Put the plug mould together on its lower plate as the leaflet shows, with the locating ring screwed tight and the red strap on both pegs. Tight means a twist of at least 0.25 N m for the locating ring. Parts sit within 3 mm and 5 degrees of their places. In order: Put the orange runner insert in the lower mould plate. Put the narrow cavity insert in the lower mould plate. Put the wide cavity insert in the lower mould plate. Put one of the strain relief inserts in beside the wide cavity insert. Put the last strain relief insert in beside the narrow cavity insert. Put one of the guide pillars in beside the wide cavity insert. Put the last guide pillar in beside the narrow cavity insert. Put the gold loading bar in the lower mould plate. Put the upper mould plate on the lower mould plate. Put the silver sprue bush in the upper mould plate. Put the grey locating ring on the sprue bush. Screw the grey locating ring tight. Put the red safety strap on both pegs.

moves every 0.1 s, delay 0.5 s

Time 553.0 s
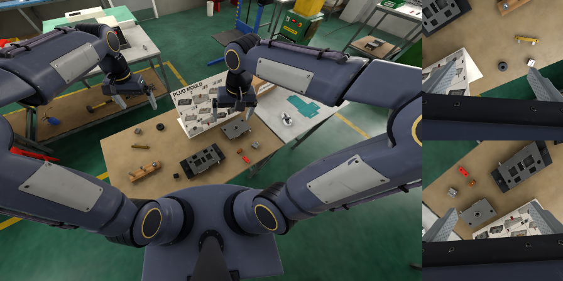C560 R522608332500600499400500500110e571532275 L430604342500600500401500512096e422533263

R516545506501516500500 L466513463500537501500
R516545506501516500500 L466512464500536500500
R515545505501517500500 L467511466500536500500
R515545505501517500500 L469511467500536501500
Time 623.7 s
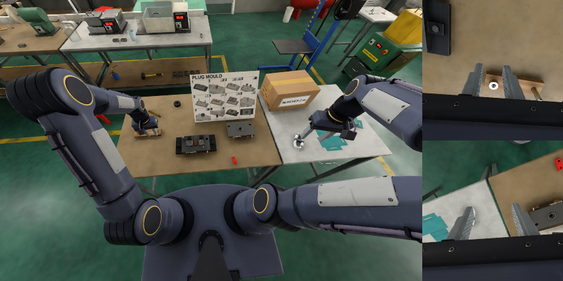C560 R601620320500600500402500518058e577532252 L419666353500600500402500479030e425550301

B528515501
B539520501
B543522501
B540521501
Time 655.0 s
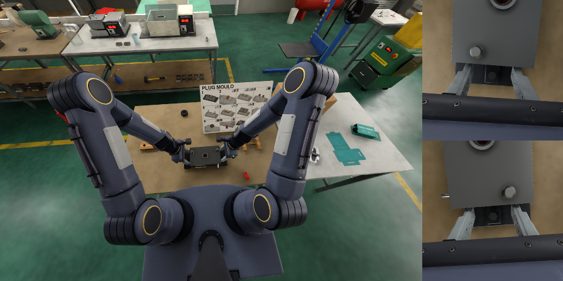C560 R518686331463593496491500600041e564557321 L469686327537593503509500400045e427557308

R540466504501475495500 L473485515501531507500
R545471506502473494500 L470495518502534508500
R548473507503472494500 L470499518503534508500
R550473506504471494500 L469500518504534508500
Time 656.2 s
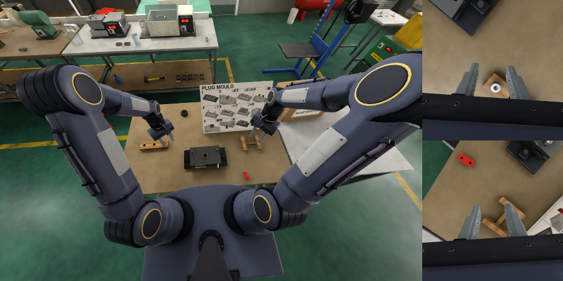C560 R564643338490598485415499553036e575536285 L439668345506599490413500450042e431548301

R544472507506472500500 L497526501
R536478505505477500500 L500515498
R526484503504483500500
R514491502502491499500 L500499499500500500500
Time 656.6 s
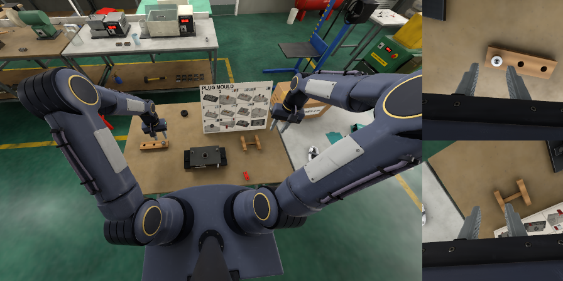C560 R585630342499600492401500512036e578534277 L429675353500600499401500488042e425554306

hold
R499499499500499500500
hold
hold
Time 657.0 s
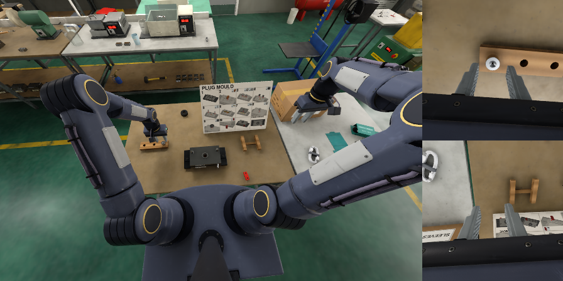C560 R599621344500600499402499480036e580534274 L428683353500600500400500491042e425559310

hold
hold
L499508499
L499516500
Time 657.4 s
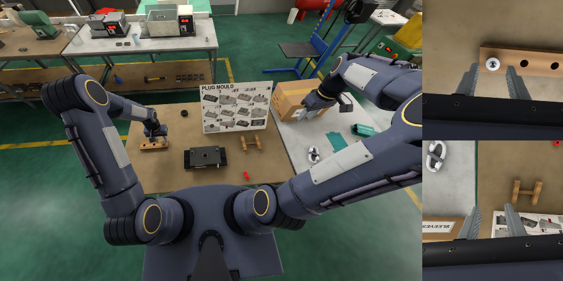C560 R602620345500600500404500474036e580534274 L429683353500600500400500491042e425559310

L499517501
L500514500
L500508500
hold
L500500499
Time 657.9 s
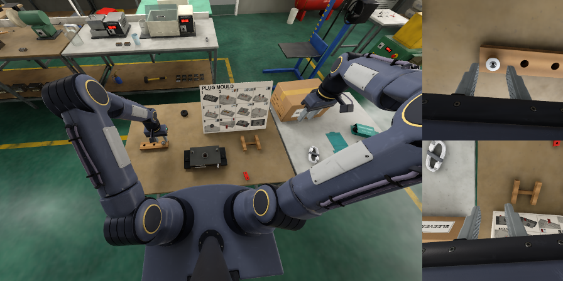C560 R602620345500600500403500474036e580534274 L428685353500600499400500491042e425561312

hold
hold
hold
L500499499500500500475
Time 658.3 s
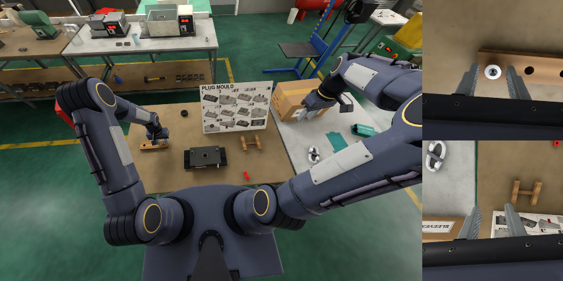C560 R602620345500600500403500474036e580534274 L428690354500600500400500491042e425564314

hold
hold
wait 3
L499491499
L499477498
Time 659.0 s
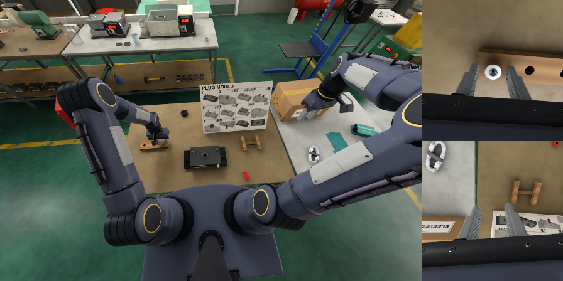C560 R602620345500600500403500474036e580534274 L428690354500600500400500491026e425564314

L500462498
L501452497
L508451495
L520456492
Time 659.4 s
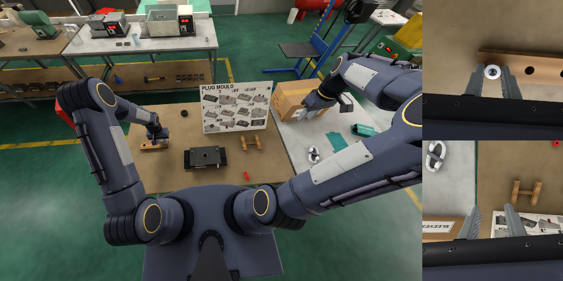C560 R602620345500600500403500474036e580534274 L428688353500600499400500491025e425563313

L532469488
L542485484
L548494481
L551498480
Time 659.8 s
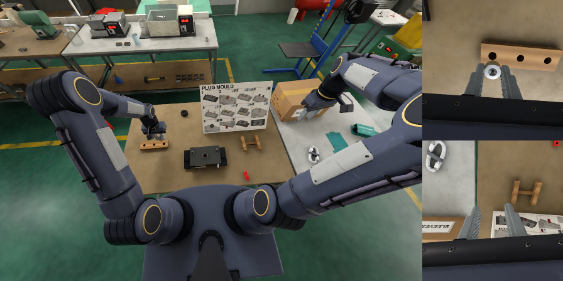C560 R602620345500600500403500474036e580534274 L431668352500600500400500491025e426551302

L550499479
L549499479
L549499480
L549500480
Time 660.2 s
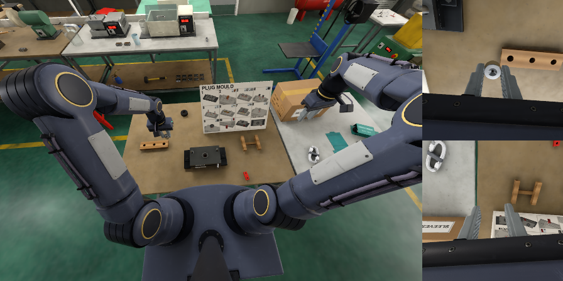C560 R602620345500600500403500474036e580534274 L447662346499600500400499491025e434544296

L549501480
L547502480
L539509483
L524521489
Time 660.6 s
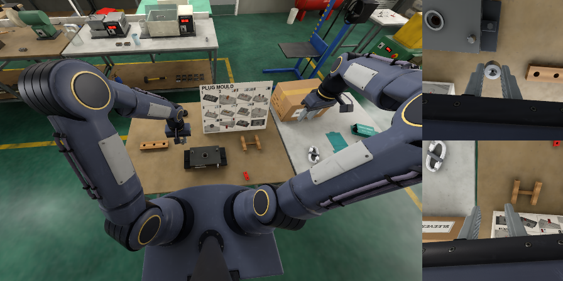C560 R602620345500600500403500474036e580534274 L469662338499600500400499491025e446541295

L512526494
L504522498
R499499499 L500513499
hold
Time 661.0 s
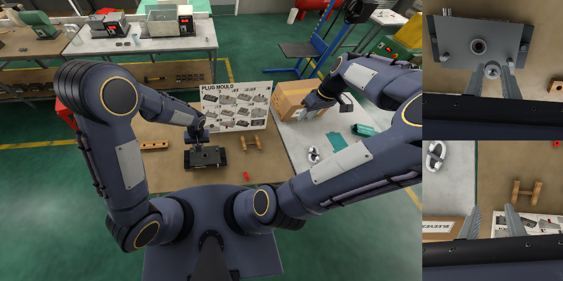C560 R602620345500600500403500474036e580534274 L489664330499600500400499491025e459542295

L499500499
hold
hold
L500502499
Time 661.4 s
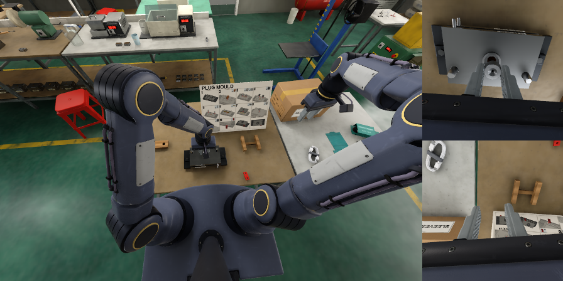C560 R601620345500600500403500474036e580534274 L493673329500600499400500491025e466547300

L501505499
L500504499
L499503499
L499503499
L500503499
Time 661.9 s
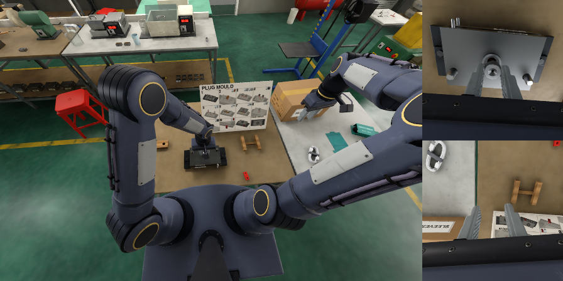C560 R602620345500600500403500474036e580534274 L493674329500600499400500491025e466547301

L500503499
L500505499
L500507499
L500507499
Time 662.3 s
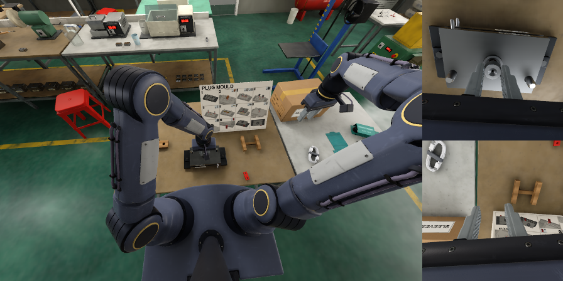C560 R602620345500600500403500474036e580534274 L493676329500600499400500491025e467548302

L500505499
hold
hold
L500501499500500499540
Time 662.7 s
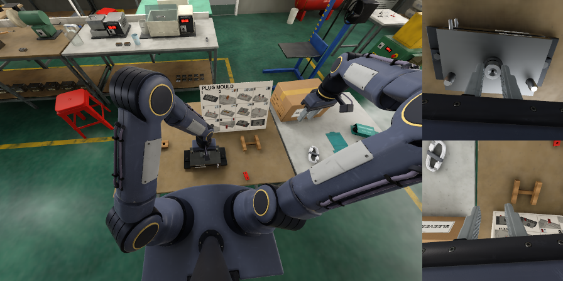C560 R602620345500600500403500474036e580534274 L493678329499600500400499491025e469550303

L501501499500500499540
L501501499500500500540
L501501499500500500540
L500501498500500499537
hold
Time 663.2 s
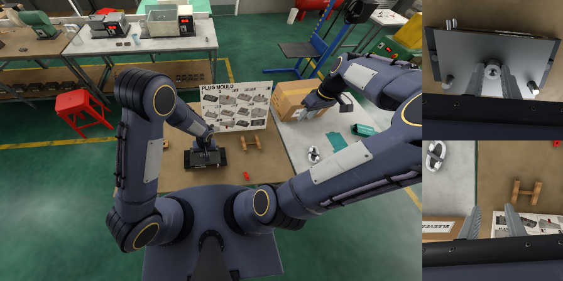C560 R602620345500600500403500474036e580534274 L493680329500600500400499491025e469551304

hold
L499499499
L499493500
L499481501
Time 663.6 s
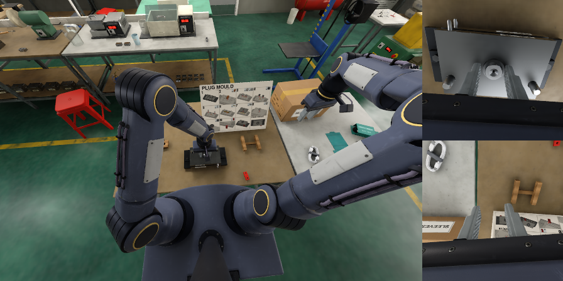C560 R602620345500600500403500474036e580534274 L494680329500600499400500491050e469551304

L493475507
L482477519
L473484529
L470489534
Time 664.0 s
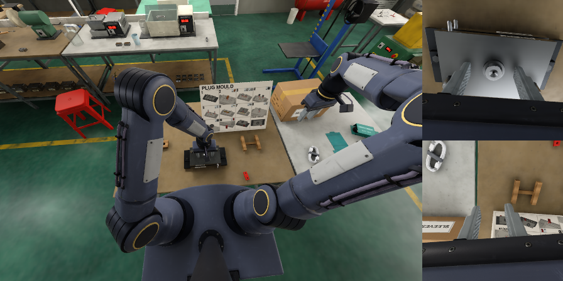C560 R602620345500600500403500474036e580534274 L493679329500600499400500491066e469550303

L473494530
L477496523
L485498514
L493499506
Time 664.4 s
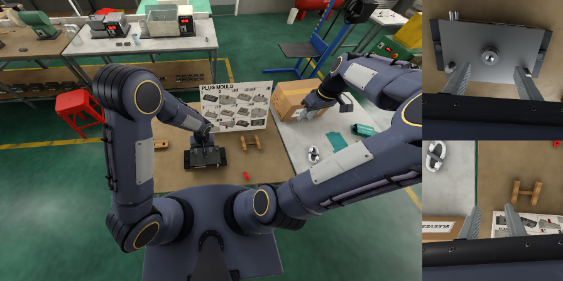C560 R602620345500600500403500474036e580534274 L487670337500600499400500491066e459546302

hold
hold
hold
hold
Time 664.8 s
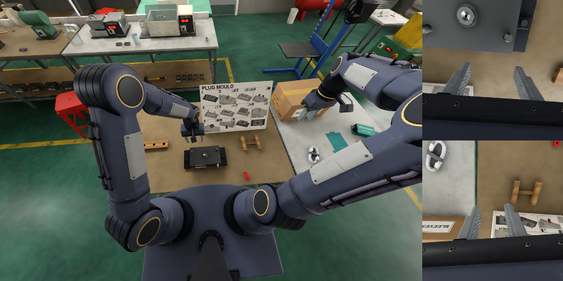C560 R602620345500600500403500474036e580534274 L477668347501600499400500491066e452548304

B504498500
B515494500
B529488500
B540483501
B547481501
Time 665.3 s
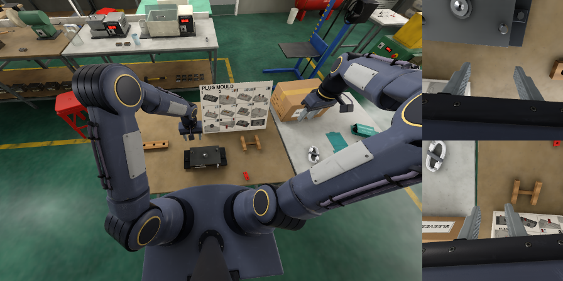C560 R602620345500600500403500474036e580534274 L477668348500600499400500491066e452548305

B547481500
B541483500
B529488501
L499497496501500500500 B515493501
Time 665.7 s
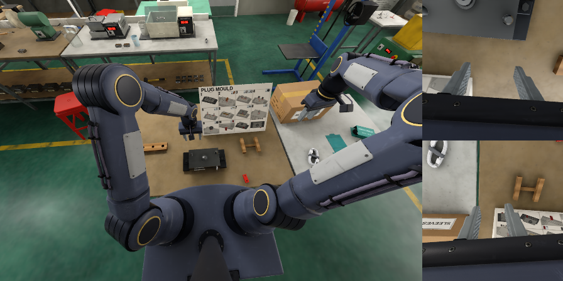C560 R602620345500600500403500474036e580534275 L477668348500600500400500491066e452549306

L498498497
hold
hold
hold
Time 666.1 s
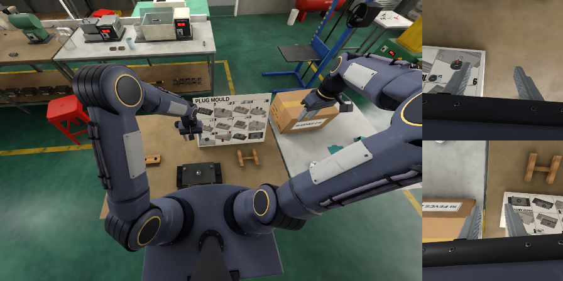C561 R601620344500600500403500474036e579534272 L477668347500600499400500491066e451548303

hold
hold
hold
L485502501
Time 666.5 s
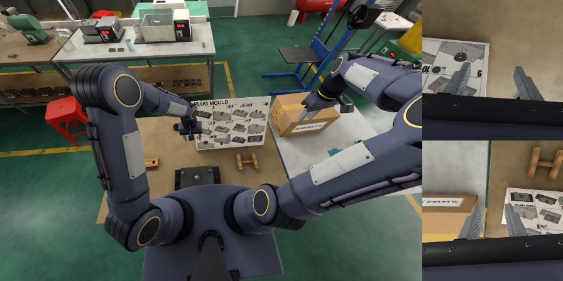C560 R602620345500600500403500474036e580534274 L477668348500600500400500491066e452548305

L469505504
L458508506
L453509509
L454508517
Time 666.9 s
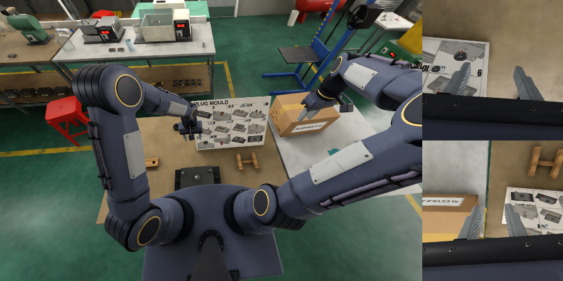C560 R602620345500600500403500474036e580534274 L477668348500600500400500491066e452548304

L457507527
L467505537500501500500
L478503545
L487502550
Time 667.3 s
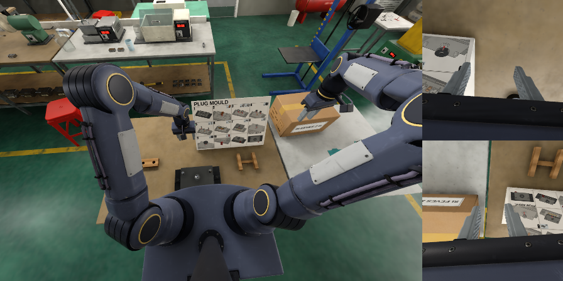C560 R602620345500600500403500474036e580534274 L461671351500600500400500491066e443550306

L494503549
L497512542
L497522531
L498528518
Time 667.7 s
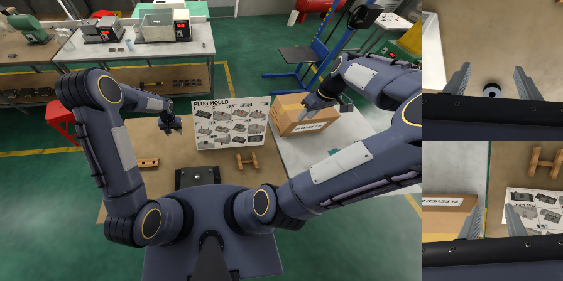C560 R602620345500600500403500474036e580534274 L446674367501600499400501492066e435559313

L500527505
L500517499
hold
hold
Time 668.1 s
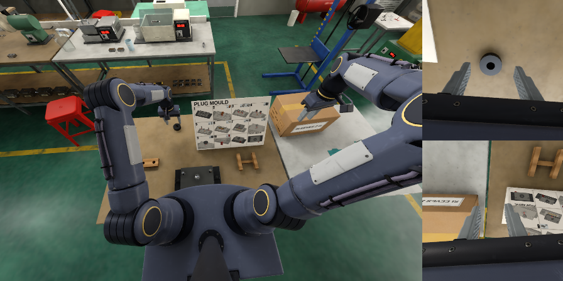C560 R602620345500600500403500474036e580534274 L444678384500600499400500492066e436574323

hold
hold
hold
L500499499
